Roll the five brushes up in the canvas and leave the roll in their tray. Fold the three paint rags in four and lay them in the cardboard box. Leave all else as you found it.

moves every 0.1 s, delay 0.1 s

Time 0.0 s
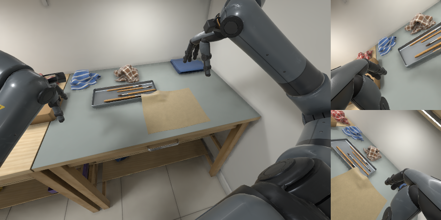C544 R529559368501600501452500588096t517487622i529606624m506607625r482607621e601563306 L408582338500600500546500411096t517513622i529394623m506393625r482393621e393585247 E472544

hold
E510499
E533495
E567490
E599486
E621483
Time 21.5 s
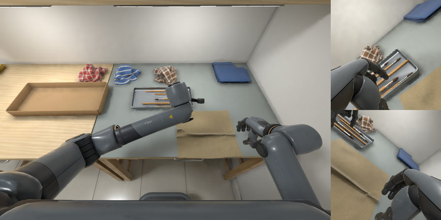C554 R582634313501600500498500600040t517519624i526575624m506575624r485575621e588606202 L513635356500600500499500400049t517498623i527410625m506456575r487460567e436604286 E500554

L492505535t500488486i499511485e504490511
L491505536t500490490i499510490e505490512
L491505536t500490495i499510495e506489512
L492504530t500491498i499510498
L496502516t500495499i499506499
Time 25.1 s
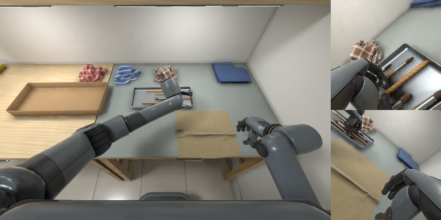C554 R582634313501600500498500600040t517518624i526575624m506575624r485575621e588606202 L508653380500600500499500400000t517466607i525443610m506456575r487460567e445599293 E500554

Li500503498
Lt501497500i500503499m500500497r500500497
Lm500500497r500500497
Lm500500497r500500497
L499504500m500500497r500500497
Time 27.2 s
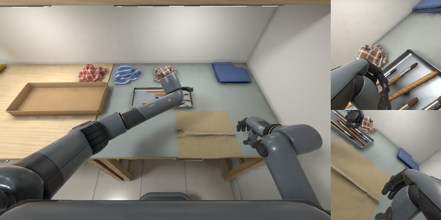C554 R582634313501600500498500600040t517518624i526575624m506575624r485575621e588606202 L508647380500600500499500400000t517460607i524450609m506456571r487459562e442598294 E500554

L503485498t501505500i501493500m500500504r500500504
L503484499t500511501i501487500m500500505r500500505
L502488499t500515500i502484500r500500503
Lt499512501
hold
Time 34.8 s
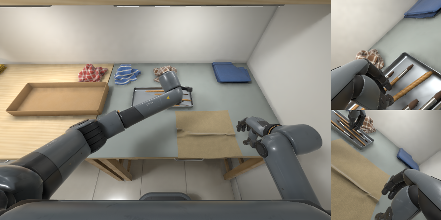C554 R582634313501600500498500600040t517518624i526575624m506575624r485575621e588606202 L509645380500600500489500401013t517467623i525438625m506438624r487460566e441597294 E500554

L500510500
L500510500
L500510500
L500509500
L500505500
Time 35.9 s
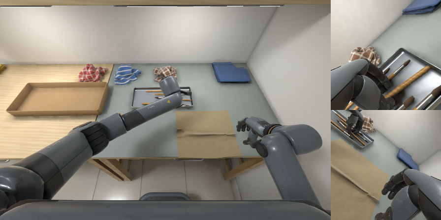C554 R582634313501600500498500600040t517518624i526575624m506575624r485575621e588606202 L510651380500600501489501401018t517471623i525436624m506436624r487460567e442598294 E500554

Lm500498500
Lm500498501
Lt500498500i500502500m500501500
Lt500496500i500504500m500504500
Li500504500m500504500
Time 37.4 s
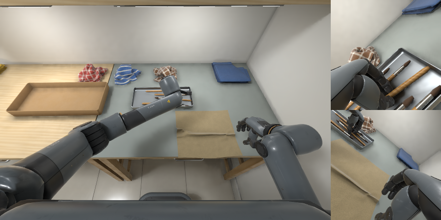C554 R582634313501600500498500600040t517518624i526575624m506575624r485575621e588606202 L510650380500600500489500401006t516468624i524445624m506445624r487460566e443598294 E500554

L498505501t501491498r500500497
L498501501r500500497
L498497501r500500497
L498494501
L498491500
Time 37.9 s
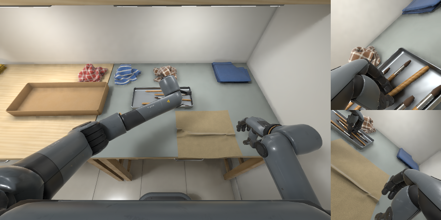C554 R582634313501600500498500600040t517518624i526575624m506575624r485575621e588606202 L509650380500600500489500401004t516465624i524445624m506445624r487460561e442598293 E500554

L498490499i500502500m500502500r500499499
L499490500t501497499m500501500
L500490500t501497499i500502500m500501500r500499499
L499490500t500499501i500502500m500502501r500501508
L499494500r500501508
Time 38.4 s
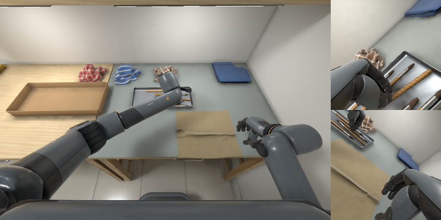C554 R582634313501600500498500600040t517518624i526575624m506575624r485575621e588606202 L509645380500600500489500401000t517459622i524447624m506447623r487459559e441597294 E500554

Lt500498501m500501501
Lt500498500r500500501
Lt501493498i500504499m500503499r500500498
Lt501492497i500505498m500504498r500500497
L501502500t501496498i500502499m500500499r500500498
L501503500t500500499i500500499m500498500r500500501
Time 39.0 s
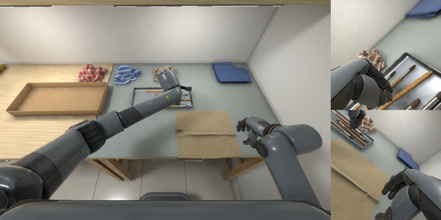C554 R582634313501600500498500600040t517518624i526575624m506575624r485575621e588606202 L508643380500600500489500401000t517458623i524448625m506450624r487460565e440597294 E500554

L501504499t500508501i501492501m500490501r500500503
L500505499t500512501i501490500m500487501
L500507500i501490500r500500501
L500508500t500506500
L500509499
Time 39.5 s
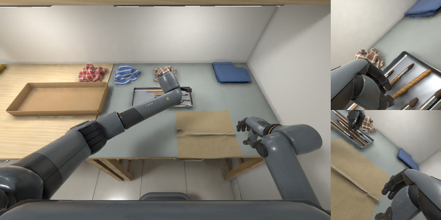C554 R582634313501600500498500600040t517518624i526575624m506575624r485575621e588606202 L509646380500600500489500401015t517469624i525438624m506437625r487460567e441598294 E500554

L501509499
L500509500
L500508500
hold
hold
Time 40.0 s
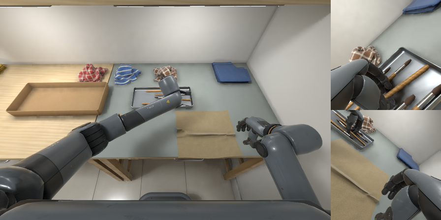C554 R582634313501600500498500600040t517518624i526575624m506575624r485575621e588606202 L509650379500600500489500401018t517471624i525436624m506437624r487460567e442598293 E500554

L499503500m500498500
hold
Lt500497500i500502500m500502500
Lt500495500i500504500m500504500
Lt500495500
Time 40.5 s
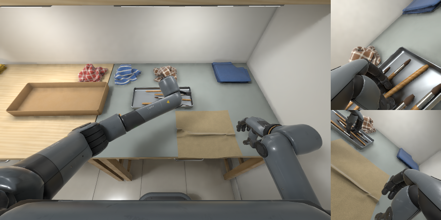C554 R582634313501600500498500600040t517518624i526575624m506575624r485575621e588606202 L509650380500600500489501401018t516470624i525436624m506436624r487460567e442599293 E500554

Li500504500m500504500
Lt501496499i500501500m500501500r500500499
Lt501495499r500500498
Lm500501500r500500498
Lm500501500r500499498
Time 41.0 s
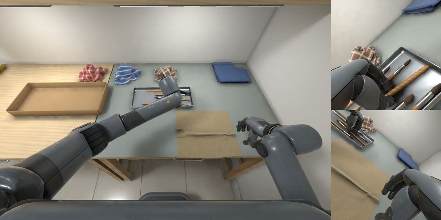C554 R582634313501600500498500600040t517518624i526575624m506575624r485575621e588606202 L509650379500600500489500401010t516466624i525440624m506441624r487460566e442599293 E500554

hold
Li500501500r500500499
Lr500500499
hold
L499501501
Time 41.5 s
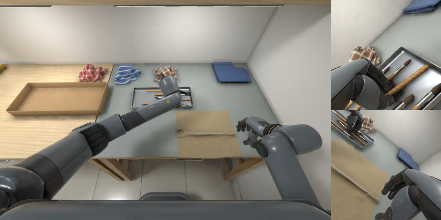C554 R582634313501600500498500600040t517518624i526575624m506575624r485575621e588606202 L509650379500600500489500401008t517465624i525441624m506441624r487459563e442599293 E500554

L499499501
L499497501
L499496500
L499495500e496497502
L499496499t500498500
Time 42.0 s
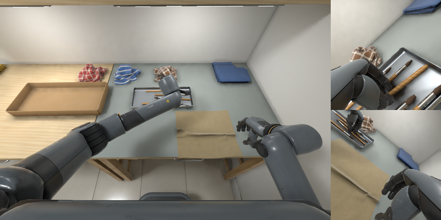C554 R582634313501600500498500600040t517518624i526575624m506575624r485575621e588606202 L508649379500600500489500401006t517464623i525441624m506441624r487459563e441598293 E500554

L499498500t500501500i500501500r500501504
hold
hold
hold
L500494500500497500500t500505500i500496500m500496500
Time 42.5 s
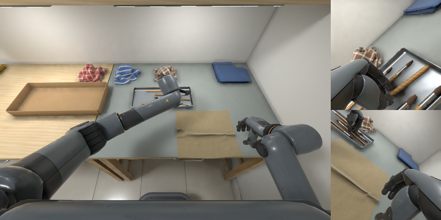C554 R582634313501600500498500600040t517518624i526575624m506575624r485575621e588606202 L508649379500600500489500401006t517464623i525442624m506442624r487460567e441598293 E500554

L500489500500494500500t500504500m500497500
L500488499500492500500t500507500i501493500m500493500
L499489499500492500500t500503500i500497500m500497500
L499489500500492500500t500507500i501493500m500493500
L499490500500493500500t500506500m500494500
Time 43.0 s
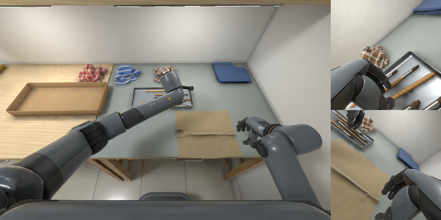C554 R582634313501600500498500600040t517518624i526575624m506575624r485575621e588606202 L508643379500600500501500400019t517471623i525435624m506435624r487460567e442598294 E500554

L500494500500496500500
L500498500500498500500
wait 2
Li500499500
Lt500504501i501494501m500504498
Lt500515502i502483503m500516487
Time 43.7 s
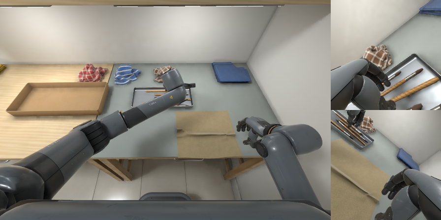C554 R582634313501600500498500600040t517518624i526575624m506575624r485575621e588606202 L508641379500600500506500400030t517476623i526430624m506430624r487460567e443597294 E500554

Lt500527501i503474501m500525470
Lt500528498i502475498m500521462
Lt500522496i502482496m500509470
Lt500512497m500501482
Li500496499m500500492
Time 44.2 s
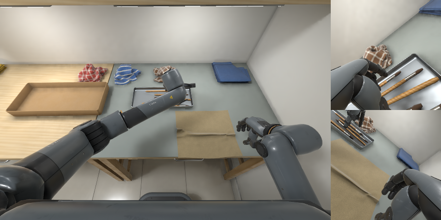C554 R582634313501600500498500600040t517518624i526575624m506575624r485575621e588606202 L508641379500600500506500400063t517507623i529399625m506457584r487460567e443597294 E500554

Lm500500496
Lt500494502i499506502
L500501500m500500499
L500503500t500499500i499506501
L500504500t500496500i499505500
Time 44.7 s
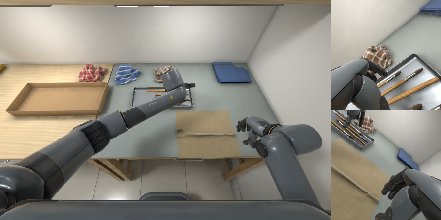C554 R582634313501600500498500600040t517518624i526575624m506575624r485575621e588606202 L508641379500600500506500400065t517509623i529399625m506456575r487460567e443597294 E500554

L500504500t500493500i499507500
L500504500t500488499i499510495
L500504500t500488494i499511491
L500503500t500487487i499512486
L500503500t501487490i500507496
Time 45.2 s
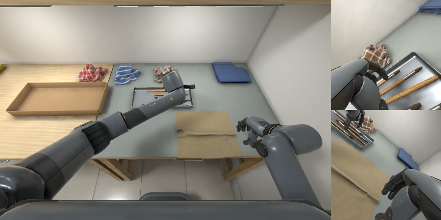C554 R582634313501600500498500600040t517518624i526575624m506575624r485575621e588606202 L508644379500600500506500400045t517496622i527414620m506456575r487460567e444598294 E500554

L500504500t500488498i499510499m500500498r500499498
L500504500t500499497i500502496m500500499r500499500
L500504501t500497495i500506494
L500504501t500495494i500505495m500500501r500500501
Lt500493497i499507499
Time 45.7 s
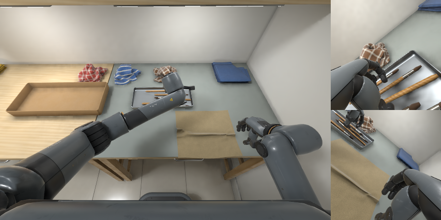C554 R582634313501600500498500600040t517518624i526575624m506575624r485575621e588606202 L508646380500600500506500400026t517483611i526425610m506456574r487459567e444598293 E500554

L500501500t500491499i500505500
L499504500t500492500i500505500
L499508500t500499500i500502499
L499510500t500497498i499509496m500500498r500500498
L500510500t500502500i500502500m500500501r500501500
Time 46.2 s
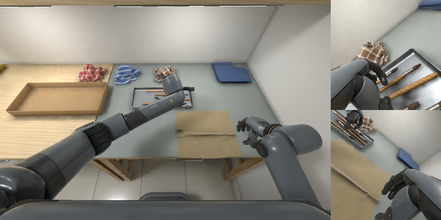C554 R582634313501600500498500600040t517518624i526575624m506575624r485575621e588606202 L508648380500600500506500400011t517473608i526434609m506456575r487459567e445598293 E500554

L500509500t500498500m500500501
L500508500t501494498i500504499m500500499r500500499
L500505500t500499500i500499501m500500499r500499500
Lt500498499i500503499
Lt499502501i500497501m500500501r500500501
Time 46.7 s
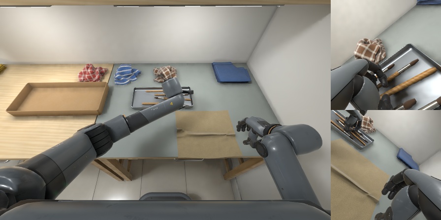C554 R582634313501600500498500600040t517518624i526575624m506575624r485575621e588606202 L508652380500600500506500400005t518469606i525439608m506456574r487460566e446599292 E500554

Li500498501
hold
L500501500
L500502500
hold
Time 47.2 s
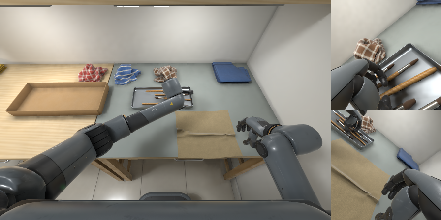C554 R582634313501600500498500600040t517518624i526575624m506575624r485575621e588606202 L508653380500600500506500400008t517471607i525437609m506456575r487459567e446599292 E500554

hold
L500501500
L500502500
hold
hold
L500503500
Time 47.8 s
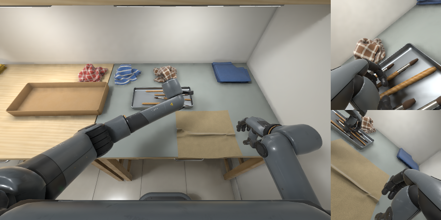C554 R582634313501600500498500600040t517518624i526575624m506575624r485575621e588606202 L508653380500600501506501400008t517471607i525437609m506456575r487459567e446599292 E500554

Li500499500
L500503499
hold
hold
L500503500
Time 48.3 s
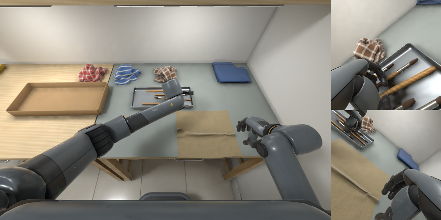C554 R582634313501600500498500600040t517518624i526575624m506575624r485575621e588606202 L508653380500600501506501400008t517471607i525436608m506456575r487459567e446599292 E500554

Lt501498501i500502501
L500502500t500496501i499504501
L500501500t500496500
Lt500496500i499505500
Li499505500
